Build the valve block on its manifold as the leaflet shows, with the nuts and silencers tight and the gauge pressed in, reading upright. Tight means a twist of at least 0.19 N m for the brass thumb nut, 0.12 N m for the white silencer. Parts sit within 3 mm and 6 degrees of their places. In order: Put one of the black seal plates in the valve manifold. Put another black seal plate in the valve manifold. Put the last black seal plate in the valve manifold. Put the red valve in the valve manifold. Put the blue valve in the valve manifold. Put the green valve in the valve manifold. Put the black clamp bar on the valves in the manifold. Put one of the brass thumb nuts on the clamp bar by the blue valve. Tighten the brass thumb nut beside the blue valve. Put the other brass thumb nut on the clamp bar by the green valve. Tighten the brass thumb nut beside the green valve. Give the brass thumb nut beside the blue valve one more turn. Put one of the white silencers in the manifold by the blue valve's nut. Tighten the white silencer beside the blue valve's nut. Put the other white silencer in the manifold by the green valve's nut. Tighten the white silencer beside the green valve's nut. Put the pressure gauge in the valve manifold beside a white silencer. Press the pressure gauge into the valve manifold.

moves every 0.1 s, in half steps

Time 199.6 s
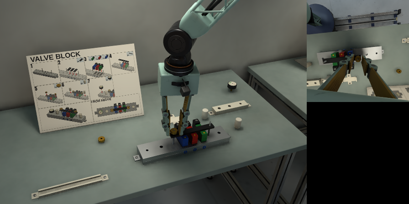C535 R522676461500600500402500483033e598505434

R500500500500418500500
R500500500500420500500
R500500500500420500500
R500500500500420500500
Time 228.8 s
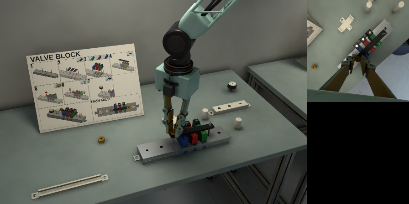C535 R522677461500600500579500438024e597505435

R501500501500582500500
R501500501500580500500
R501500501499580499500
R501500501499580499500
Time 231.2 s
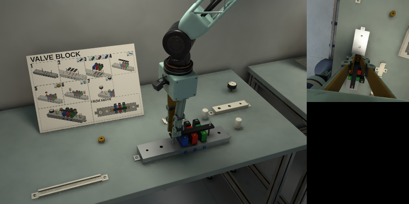C535 R522677461500600500470500595023e597506434

R500498500500580500500
R500498500500574500500
R500498500500546500500
hold
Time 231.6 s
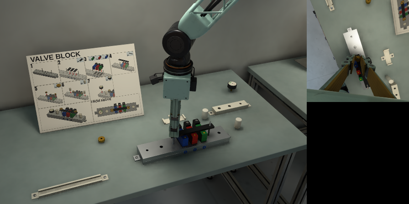C535 R522677461500600500512500599023e597506435

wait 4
R500496500
hold
hold
R500496500501500501510
hold
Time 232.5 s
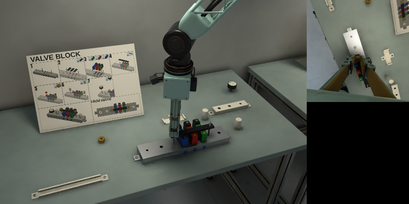C535 R522677461500600501512500599023e597505434

R500496500500500500500
hold
hold
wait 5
R500502500
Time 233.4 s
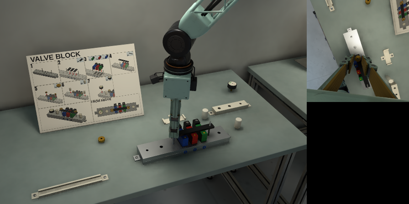C535 R522677461500600500512500599033e597505434

hold
hold
hold
R500494500
R500486500
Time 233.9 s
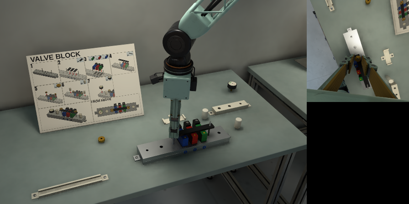C535 R522677461500600500512500599033e597505434

R496468501500498503500
R486458503503496506512
R469462506506490514500
R453480507509482520500
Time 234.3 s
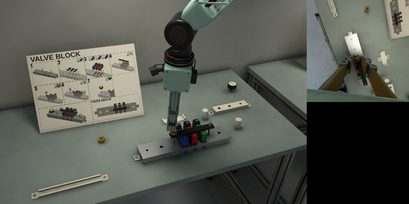C535 R518669462495600502508498600038e603502432

R445498510510478524500
R439510510513478527500
R438514512514478528500
R434516510514476525500
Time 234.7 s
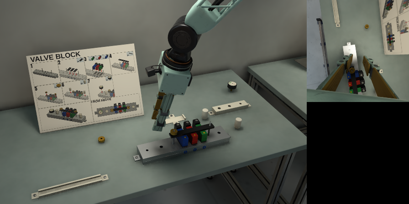C535 R506670464477597508493490599046e602502431

R425518513516472521500
R417520513516470518500
R411520513514470508500
R411522513510468499500
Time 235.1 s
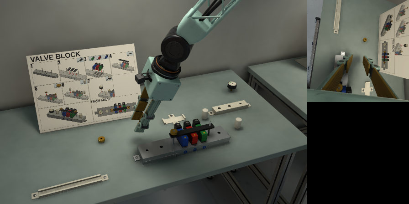C535 R488674467465593512473478594046e593508433

R414524513507470490500
R421520514504472484500
R429518512501474479500
R435518512498476476500
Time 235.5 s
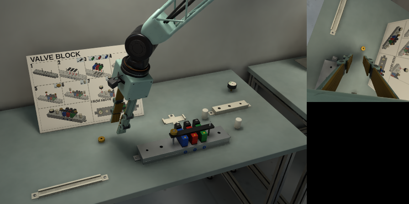C535 R471678470476597507450481585046e578521437

R441518509497478477500
R446518509496480479500
R453518507496484482500
R459520507496486484500
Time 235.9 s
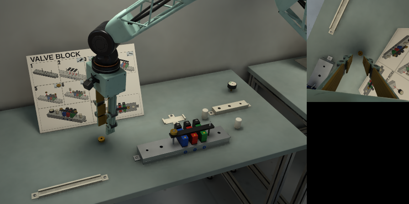C535 R459681472494600502436495576046e562538441

R470520504497490489500
R482520501499494493500
R492514500
R496508501
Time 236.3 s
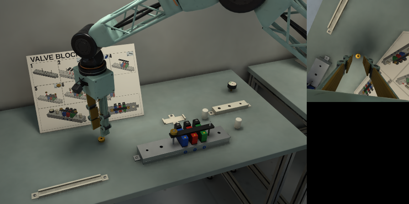C535 R454685472501600500431501573046e555548442

hold
hold
hold
R500500500500498500500
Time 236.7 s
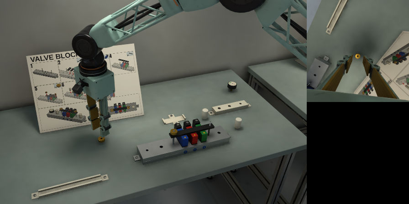C535 R454685473500600500431500573046e555547442

hold
hold
R500504500
R500510500
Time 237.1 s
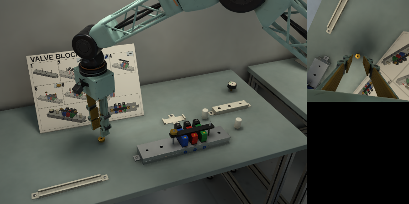C535 R454685473500600500431500572046e555547442

R501520499
R501528499
R500534500
R500534500
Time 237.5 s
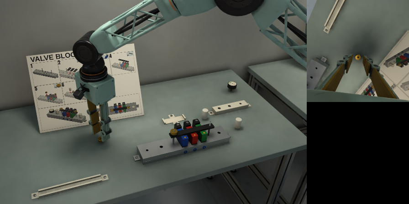C535 R455691472501600500431500572046e553550443

R500528500
R501522499
R501514501
R500508500
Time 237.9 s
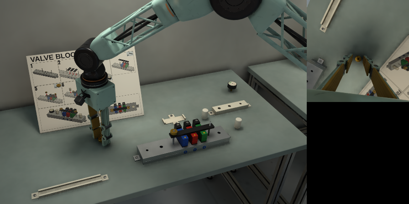C535 R455696472500600500431500572046e552552443

R500502500
R500500500501502501460
R500498500501502501460
R500500500500500500460
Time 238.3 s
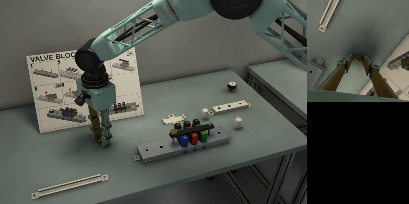C535 R455696472500600501431499573041e552552443

R500500500500500500460
R500500500500500500472
hold
hold
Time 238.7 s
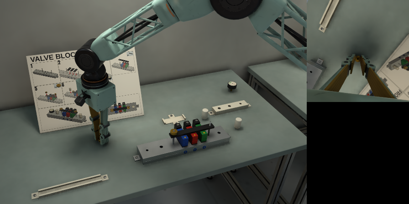C535 R455697472500600500431500573023e552552443

hold
R500494500
R500484500
R506464500500498503500
R514450500501494504500
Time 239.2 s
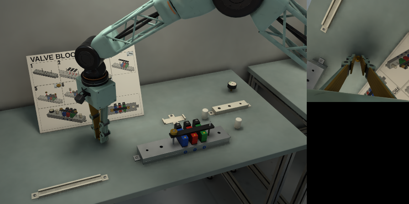C535 R455693472499600501431499572023e554549443

R534444500503488511500
R554454500507480518500
R566464501510476524500
R569474501511476523500
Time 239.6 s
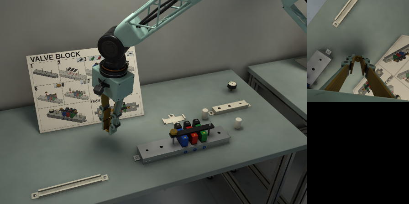C535 R465683472485599505423485562023e569530440

R569482501513478521500
R569482501514478520500
R572480501516476518500
R575480501518474515500
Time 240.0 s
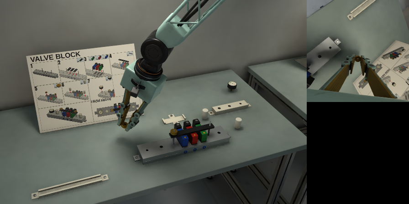C535 R479680473468594511418467547023e586514437

R581478501518474513500
R586478501518474507500
R592476501518472501500
R596476500518470496500
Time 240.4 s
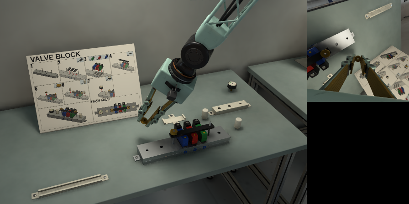C535 R500674473454587517415452520023e601503435

R598476504516470487500
R596478502513472482500
R591480502508472475500
R586478507506474472500
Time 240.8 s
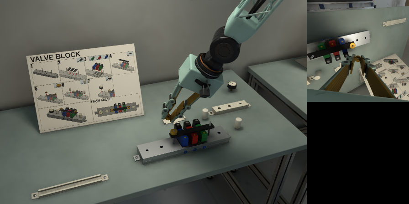C535 R521669473459589518409459494023e616495433

R579480503500474469500
R578482501498476467500
R574484503496476467500
R571484503494476469500
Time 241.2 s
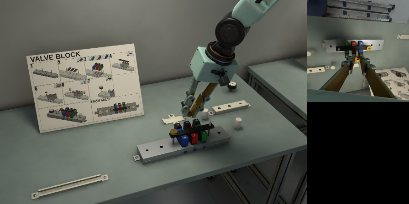C535 R536666473473595512406476478023e625491432

R566486501491478469500
R562494500491480469500
R555510501491482472500
R544526501491486477500
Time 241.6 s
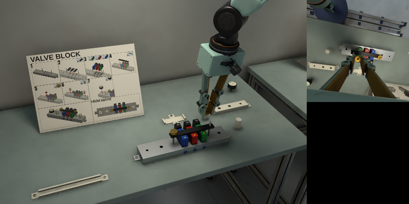C535 R552664473493600503408494461023e627491434

R525534503494492486500
R510532501497496492500
R503520500
R500510500
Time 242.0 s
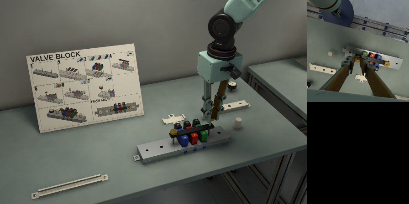C535 R556670473500600499410499457023e621494438

hold
hold
hold
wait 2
R500502500
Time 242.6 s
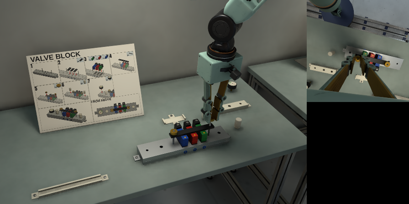C535 R556671473500600500410499457023e621494438

R500504500
R500508500
R500512500
R500514500
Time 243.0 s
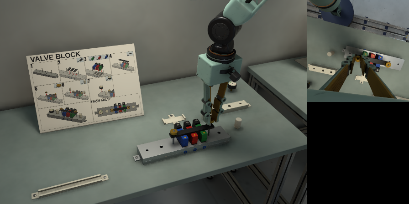C535 R556673473500600500410499457023e619495439

R500516500
R500516500
R500514500500500500500
R500508500
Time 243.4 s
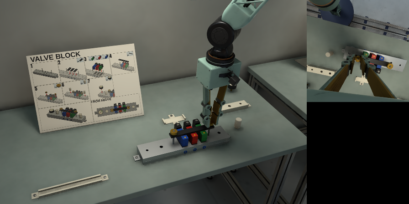C535 R556676473500600500410500457023e617496440

hold
hold
R500502500500534500500
R500502500500566500500
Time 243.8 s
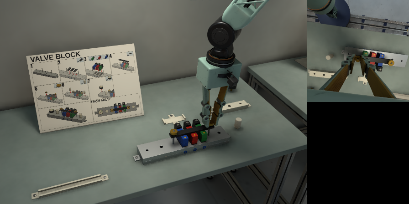C535 R556676473499600500403500474023e617496440

R500502500500576500500
R500502500500578500500
R500502500500578500500
R500502500500578500500
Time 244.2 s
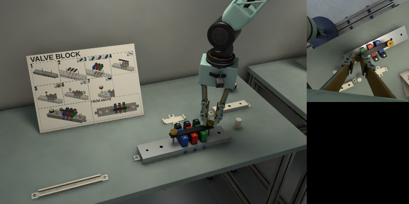C535 R556676473500600501405499532023e617496440

R500502500500578500500
R500502500500578500500
R500502500500580500500
R500502500500580500500
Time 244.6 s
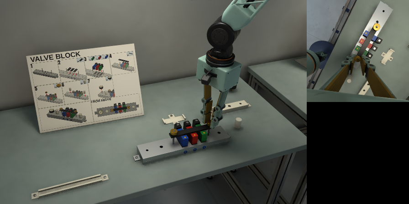C535 R556676473500600501434500575023e617496440

R500502500500580500500
R500502500500582500500
R501502501500582500500
R501502501500582500500
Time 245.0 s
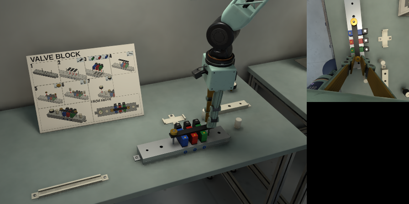C535 R556676473500600500498500600023e617496440

R501502501500578500500
R500502500500552500500
hold
hold
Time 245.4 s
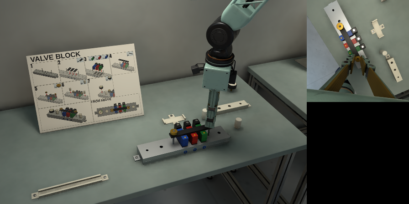C535 R556676473501600500528500596023e616496440

hold
R501502501500500500510
hold
hold
hold
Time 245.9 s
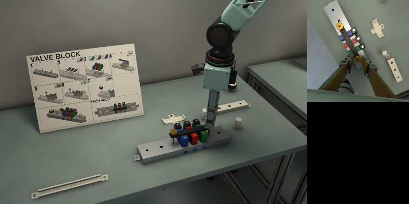C535 R556677473501600500528500596033e616496440

R500500500500486500500
R500500500500454500500
R500500500500428500500
R500498500500420500500
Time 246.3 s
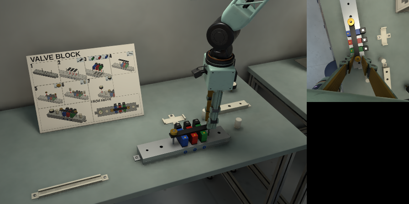C535 R556677473500600500490500599033e616496440

R500500500500420500500
R500500500500422500500
R500500500500422500500
R500498500500420500500
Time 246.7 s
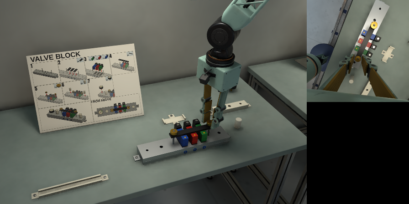C535 R556676473500600501435500576033e617496440

R500500500500422500500
R500500500500422500500
R500500500500422500500
R500500500500422500500
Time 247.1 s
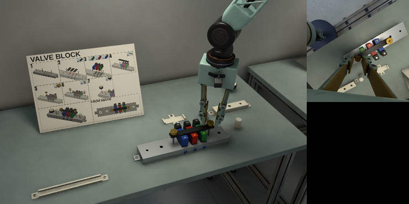C535 R556676473500600501403500525033e617496440

R500500500500420500500
R500500500500420500500
R500500500500422500500
R500500500500422500500
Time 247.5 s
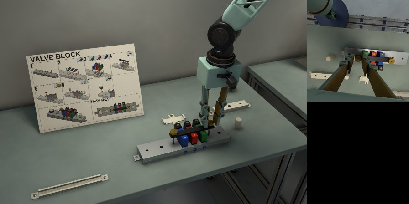C535 R556676473499600500406499465033e617496440

R500500500500422500500
R500500500500422500500
R500500500500422500500
R500500500500422500500
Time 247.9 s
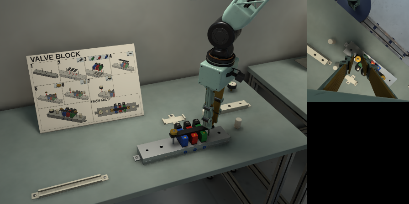C535 R556676473499600500443499418033e617496440

R500500500500420500500
R500500500500420500500
R500500500500422500500
R500500500500422500500
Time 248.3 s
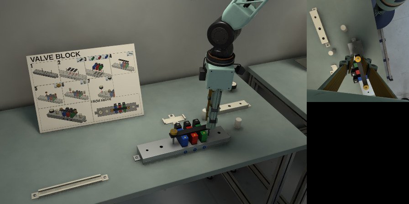C535 R556676473500600499501499400033e617496441

R500500500500422500500
R500500500500422500500
R500500500501422501500
R500498500501420501500
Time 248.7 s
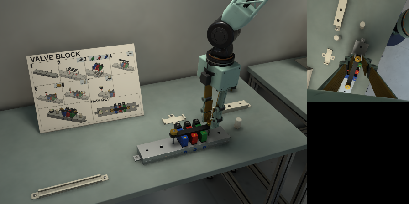C535 R556676473500600499551500414033e617496441

R500498500500420500500
R500500500500422500500
R500500500500422500500
R500500500500422500500
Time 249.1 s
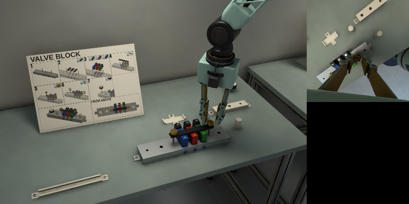C535 R556676473500600499594500466033e617496440

R500500500500422500500
R500500500500422500500
R500500500500422500500
R499500501500420500500
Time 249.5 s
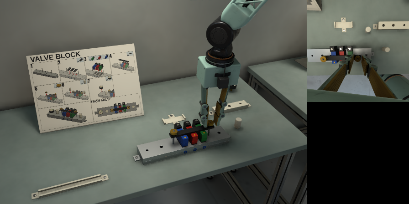C535 R556676473501600499597500526033e617496440

R500500500500422500500
R500500500500444500500
R500500500501474501500
hold
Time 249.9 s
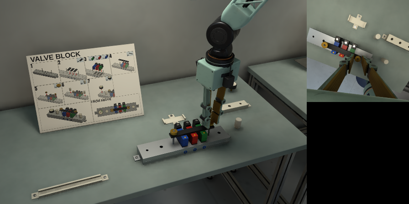C535 R556676473500600500582500557033e617496440

R500500500500502500467
hold
hold
hold
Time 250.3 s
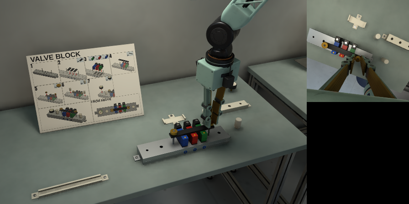C535 R556676473500600500583500557024e617496440

hold
hold
hold
R501500501500520500500
R501500501500554500500
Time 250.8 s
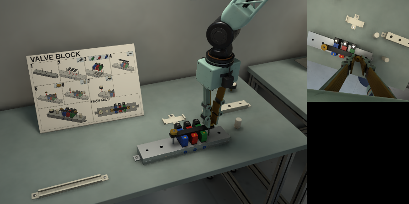C535 R556676473500600500589500546023e617496440

R501500501500574500500
R500500500500580500500
R500500500500580500500
R501500501500580500500
